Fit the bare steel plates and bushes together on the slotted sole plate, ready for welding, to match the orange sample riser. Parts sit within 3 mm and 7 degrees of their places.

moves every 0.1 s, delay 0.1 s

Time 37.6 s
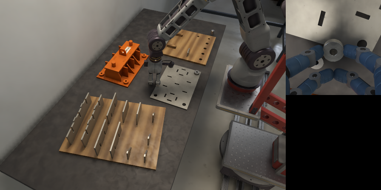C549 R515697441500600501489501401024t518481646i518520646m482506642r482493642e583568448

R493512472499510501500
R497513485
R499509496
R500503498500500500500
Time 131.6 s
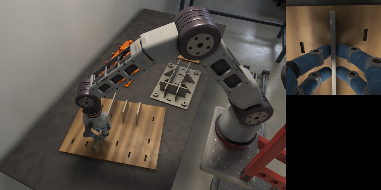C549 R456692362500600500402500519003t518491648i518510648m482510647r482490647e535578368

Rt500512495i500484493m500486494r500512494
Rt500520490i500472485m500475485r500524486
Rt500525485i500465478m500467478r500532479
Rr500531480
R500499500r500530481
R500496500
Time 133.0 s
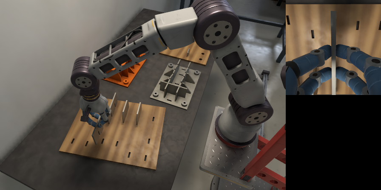C549 R459669365500600500401500516000t518493647i518508647m482508646r482492646e544571369

R537483540500486500500
R540489543500485500500
R541495545500484499500
R542497545500484499500
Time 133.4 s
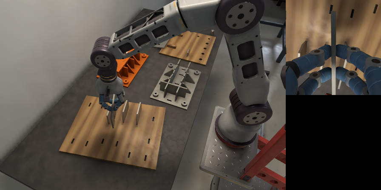C549 R473663380499600500400499496000t518493647i518508647m482508646r482492646e558563375

R542498545501484500500
R542497544501484500500
R540498544501484500500
R539498544500484499500
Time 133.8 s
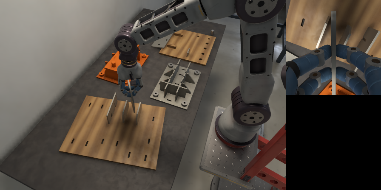C549 R490663398499600500403499474000t518493647i518508647m482508646r482492646e571558380

R540498544500484499500
R541498543500484499500
R541497543501484500500
R540497544501484500500
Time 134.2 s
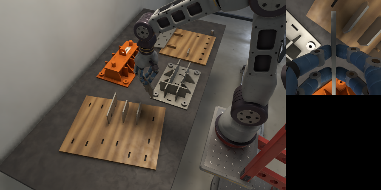C549 R506663416499600499411499454000t518493647i518508647m482508646r482492646e581555382

R541497544501484500500
R541499545501484499500
R541499545501484499500
R540500546500484499500
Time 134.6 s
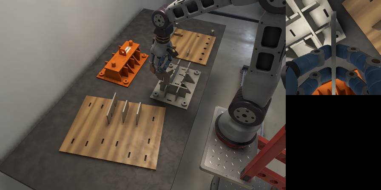C549 R522662433499600499424499435000t518493647i518508647m482508646r482492646e589554383

R541499545500484500500
R540500544501484500500
R540501543501484499500
R539502543501484499500
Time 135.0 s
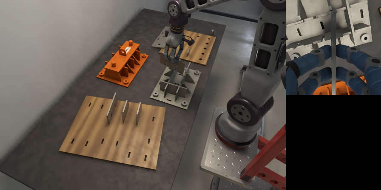C549 R539663451499600499440498420000t518493647i518508647m482508646r482492646e592554387

R537505541501485499500
R532508537501487500500
R522515527500491500500
R514519515500495499500
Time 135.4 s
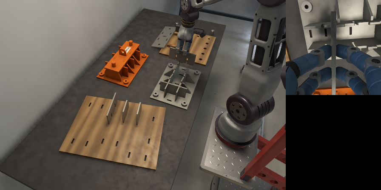C549 R553666466499600499457498410000t518493646i518508647m482508646r482492646e592555393

R506521506501498499500
R502518502
R500511500
R500503500500500500500
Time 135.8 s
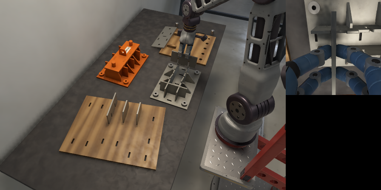C549 R555674469499600499460499409000t518493646i518508647m482508646r482492646e590557399

hold
hold
hold
R501499500499499500500
R502500500497498500500
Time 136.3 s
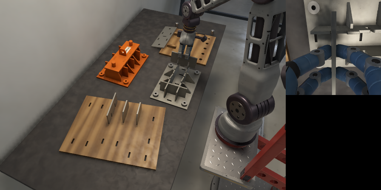C549 R555674469499600499460499408000t518493646i518508647m482508646r482492646e590557400

R501502500497498500500t500523487i500465477m500468479r500530482
R500506500
R500512500
R501518500
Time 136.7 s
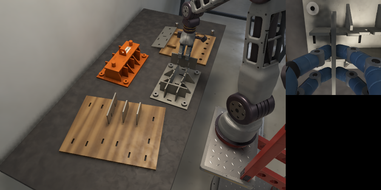C549 R556676468499600496462496408000t518493647i518508647m482508646r482492646e589558402

R501523500
R500526500
R500525500
R500520500
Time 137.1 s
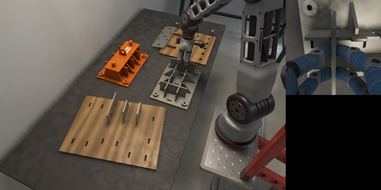C549 R556686469499600496462496408000t518493647i518508647m482508646r482492646e587560407

R500516499
R500512499
R500507499
hold
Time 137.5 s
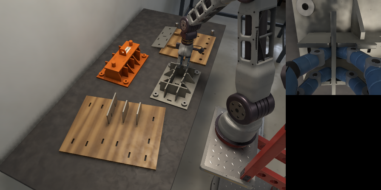C549 R556693469499600496462496408000t518493647i518508647m482508646r482492646e585562412

hold
R500501500t500518491i500473485m500475486r500523488
Rt500506497i500490496m500491496r500508497
R500500500t500499500i500500501m500500501r500500501
Ri500501500m500501500r500499500
R500500500
R500498500t500500499i500500499m500500499r500500499
R500489500t500497499i500502499m500502499r500498499
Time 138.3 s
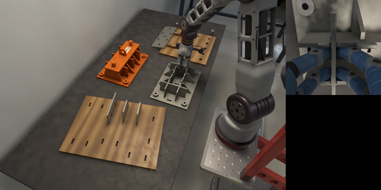C549 R556693469499600496462496408004t518491647i518511648m482510647r482490646e585562412

R500478500t500493499i500507499m500507499r500493499
R497468498500501500500t500492500i500508499m500508500r500491500
R491465494500504500500t500495501i500505500m500505501r500494501
R479469484500509500500r500498501
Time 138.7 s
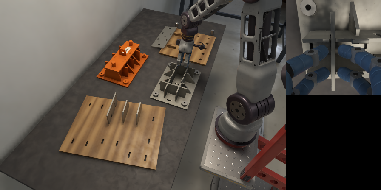C549 R555685468499600496461496408015t518484646i518516646m482515646r482484645e587560407

R466476475501514500500r500501500
R457486468500518500500i500499500r500501500
R454493464500520500500r500501500
R453499464500520500500
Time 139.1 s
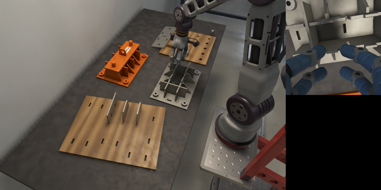C549 R544675459499600497446497416019t518483647i518518647m482517647r482482646e587557397

R453501464500520500500
R454502466500520500500
R454502467500520500500
R453502466500520501500
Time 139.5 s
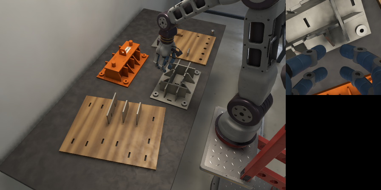C549 R525675445499600498425498434018t518483647i518517647m482517647r482483646e581557394

R452503466500521501500
R453502465500521501500
R453502466499520500500
R453502466499520500500
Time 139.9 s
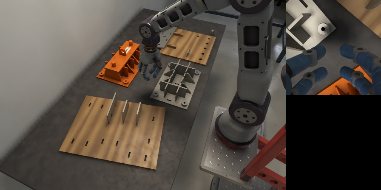C549 R506676432499600500409499458018t518483647i518517647m482517647r482483646e573559392

R452503467500520500500
R453504466500520500500
R454505466500520500500
R454506465500521500500
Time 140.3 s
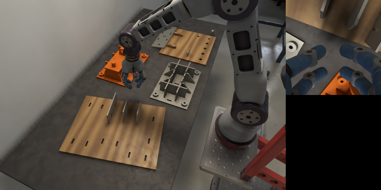C549 R487677418500600500401500484018t518483647i518517647m482517647r482483646e561563389

R454506465500520501500
R458510469500517501500
R466514476499514500500
R480518486499509500500
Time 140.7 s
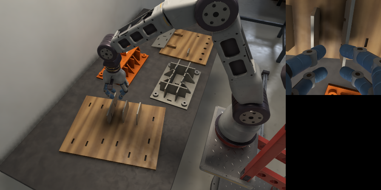C549 R469679405500600501401500511018t518483647i518517647m482517647r482483646e549569386

R491517494
R499511499500501501500
hold
hold
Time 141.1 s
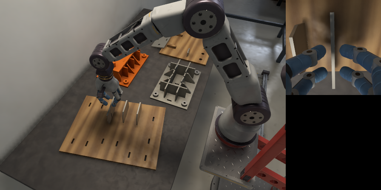C549 R464686401500600500402500519018t518483647i518517647m482517647r482483646e542573385

hold
R500500500
R500504500
R500510502
R500514502
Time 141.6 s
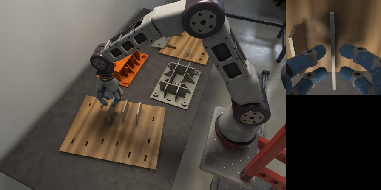C549 R464686401500600500402500519018t518483647i518517647m482517647r482483646e542573385

R500513501
R500509499
hold
hold
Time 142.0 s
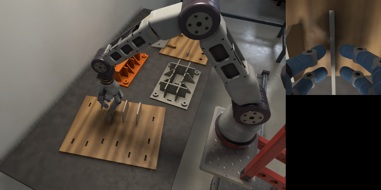C549 R464691401500600500402500519018t518483647i518517647m482517647r482483646e540574386

hold
R500501500t500505499i500497500m500496499r500503500
R500502500t500506499i500495500m500494499r500504500
Rt500506500i500495500m500495500r500504500
Rt500505500i500495500m500496500r500504500
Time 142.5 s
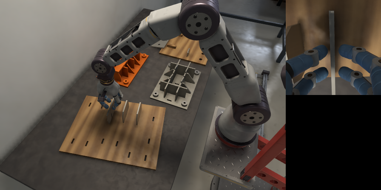C549 R464692401500600500402500519012t518486646i518515647m482514646r482485646e540575386

Rt500504500i500495500m500496500r500504500
Rt500505500i500495500m500495500r500504500
Rt500501500i500499500m500495500r500505500
Rt500500499m500501500r500505500
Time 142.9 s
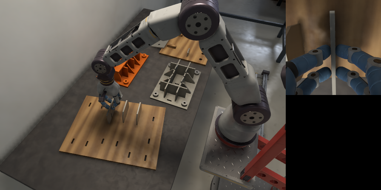C549 R464692401500600500402500519004t518491647i518510647m482510647r482489646e540575386

Rt500506498i500492497m500493497r500506498
Rt500516493i500479490m500480490r500518491
Rt500523488i500468481m500469481r500528482
Rt500524486i500466478m500467479r500531480
R500499500
R500496500i500467479r500529481
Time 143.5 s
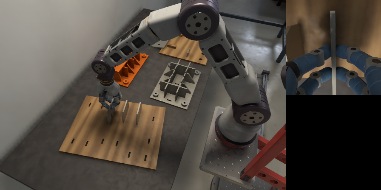C549 R464692401500600500402500519000t518493646i518508647m482508646r482492646e540575386

R500489500
R500481500
R500470500
R502461501500499500500
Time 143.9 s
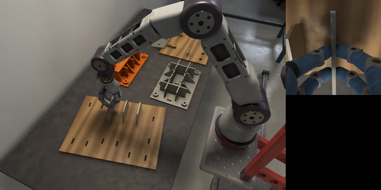C549 R464687401500600500402500519000t518493646i518508647m482508646r482492646e541573386

R511457507500495500500
R521462513500490500500
R532471519500485500500
R538478522500482500500
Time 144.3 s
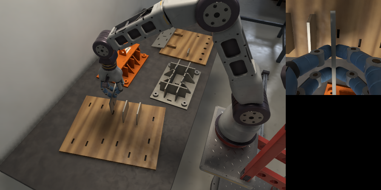C549 R470672405499600500401499510000t518493646i518508647m482508646r482492646e550568385

R543484525500481500500
R543487525500480500500
R542491525500480499500
R541494524501480499500
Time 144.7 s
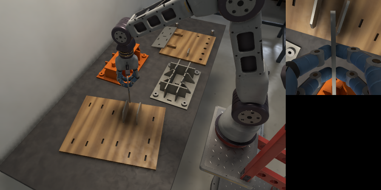C549 R486666414499600499401499483000t518493646i518508647m482508646r482492646e564561386

R541494524501481500500
R543492523500481500500
R543491525500480500500
R543491526500480499500
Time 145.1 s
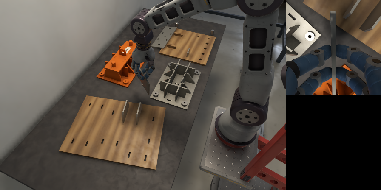C549 R503664424499600499409498458000t518493646i518508647m482508646r482492646e576557386

R543492526501480499500
R543494525500480499500
R543495524500480500500
R542495525500481500500
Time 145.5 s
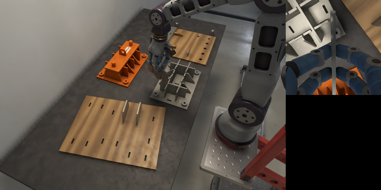C549 R520662434499600499425498434000t518493646i518508647m482508646r482492646e587555385

R543496525501481500500
R542499525501480499500
R541504523500480499500
R536510522500482499500
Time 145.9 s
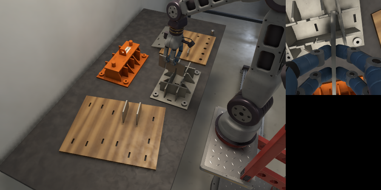C549 R537661444499600499445498417000t518493646i518508647m482508646r482492646e594554383

R527519516500487500500
R516526510501492500500
R507526504
R502519501
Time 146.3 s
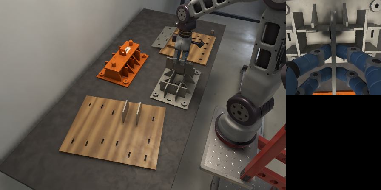C549 R547670450499600499459498409000t518493646i518508647m482508646r482492646e594554386

R500509500
hold
R500499500500499500500
hold
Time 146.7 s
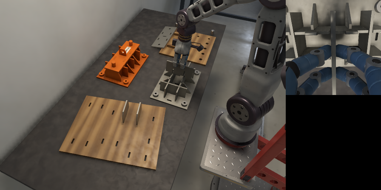C549 R547674450499600499459499409000t518493646i518508647m482508646r482492646e592555389

hold
hold
R500499501499500499500
R500501503498500499500
R501503503
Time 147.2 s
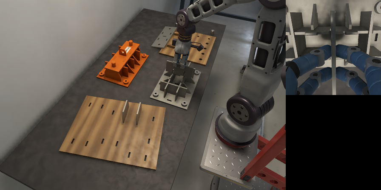C549 R547674450500600498460498408000t518493646i518508647m482508646r482492646e592555389

R501505501
R501511500
R500518501
R501524501
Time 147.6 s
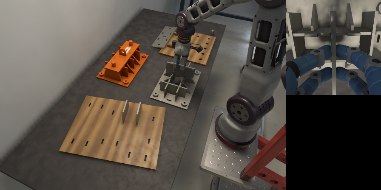C549 R547678451500600497460497408000t518493646i518508647m482508646r482492646e590555392

R501527500
R500525500
R500520500
R500515500
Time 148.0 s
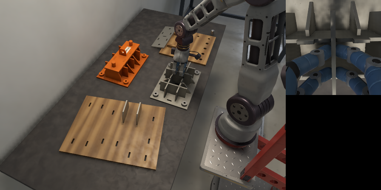C549 R548688451500600497460497408000t518493646i518508647m482508646r482493646e586557398

R500513500
R500508500
hold
R500501500t500522488
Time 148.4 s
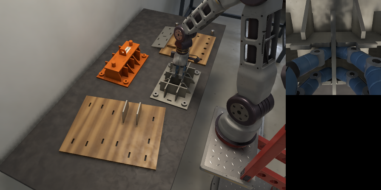C549 R548692451500600497460497408000t518493646i518509647m482508646r482492646e583559401

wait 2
Rt500512494i500482491m500482491r500516492
Rt500500499i500499500m500499500r500501500
R499500501t500499500i500501500m500501500r500499500
hold
R500500501t500499500
R500498501i500500499m500500499r500499500
R500490501t500495500i500504500m500504500r500495500
R500479500t500493500i500507499m500507499r500491500
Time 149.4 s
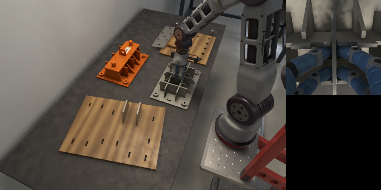C549 R547692451500600497460497408005t518490647i518511647m482511647r482490646e583559401

R499469497500502500500i500507499m500507500r500490500
R495467493500505500500i500503500m500504500r500495501
R487471485500510500500m500501500r500500501
R479479478500515499500
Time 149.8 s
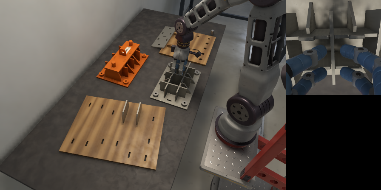C549 R547682450500600497457497410018t518484647i518518646m482518646r482481646e588556394

R475487474500518499500m500499500
R475494473500519500500
R475497472500519501500
R474499471500520501500
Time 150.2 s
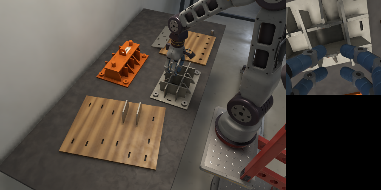C549 R538675440500600498438499422018t518483647i518517647m482517646r482483647e589555388

R474501472500520500500
R474503472500520500500
R474503472500519500500
R474502471500519501500
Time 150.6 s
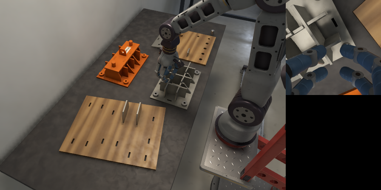C549 R527676429500600499419499441018t518483647i518517647m482517646r482483647e587555385

R473502471500520501500
R474502471499520500500
R474503472499520500500
R474503472500519500500
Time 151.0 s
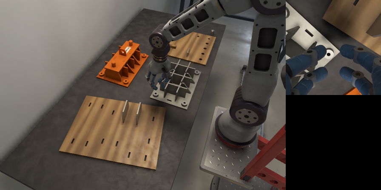C549 R517677417499600500406499465018t518483647i518517647m482517646r482483647e583555384

R473504472500519500500
R473506471500520500500
R474507472500520500500
R475508472500519500500
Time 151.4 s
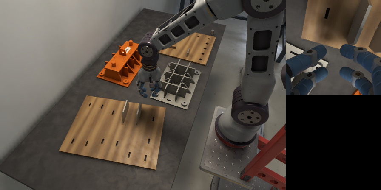C549 R506678406500600500400500492018t518483647i518517647m482517646r482483647e576557382

R478510476499517501500
R482512480499514501500
R490514488500509500500
R495516494500504500500
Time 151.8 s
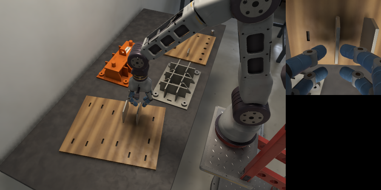C549 R497682396500600500401500515018t518483647i518517647m482517646r482483647e568559381

R499511499
hold
hold
R500507500500501500500
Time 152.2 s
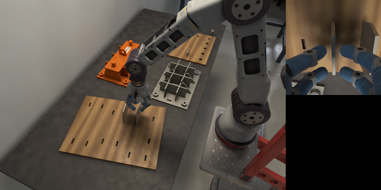C549 R496686395500600500402500519018t518483647i518517647m482517646r482483647e565560381

R500514501
R500516501
R501512500
hold
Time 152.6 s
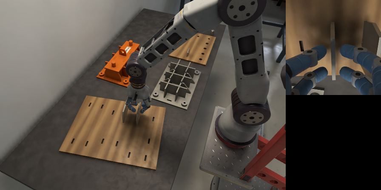C549 R496691395500600500402500520018t518483647i518517647m482517646r482483647e562562382

hold
R500500500
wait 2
Rt500503500i500496500m500497500r500504500
R500501500t500505500i500495500m500496500r500506500
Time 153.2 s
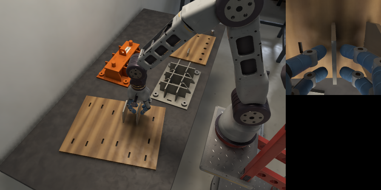C549 R496692395500600500402500520018t518483647i518517647m482517646r482483647e561562382

Rt500505500i500495500m500496500
Rt500505500i500495500m500496500r500506500
Rt500505500i500495500m500496500r500506500
Rt500505500i500495500m500496500r500506500
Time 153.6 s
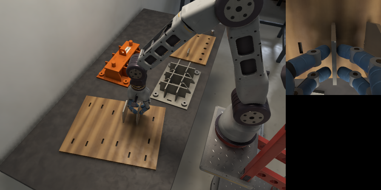C549 R496692395500600500402500520007t518489647i518512647m482513646r482489647e561562382

Rt500503500i500499499m500496500r500501499
Rt500505498i500491496m500493497r500509496
Rt500513493i500478489m500480490r500521489
Rt500521488i500468481m500470482r500531481
Rt500522486i500467479m500469480r500533478
Rt500521487m500469481r500532479
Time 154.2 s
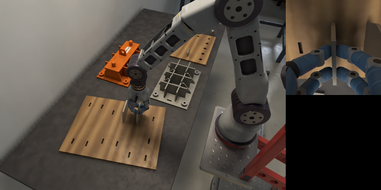C549 R496693395500600500402500520000t518493646i518509646m482509646r482494646e561562382

R500498500i500468480
R500495500r500531480
R501489501500499500500
R503484502500497500500
R508480505500492500500
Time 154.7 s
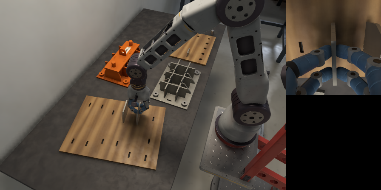C549 R496691395500600500402500519000t518493646i518509646m482509646r482494646e562562382

R513479509500486500500
R518480513500482500500
R520483513500480500500
R520485513500480500500
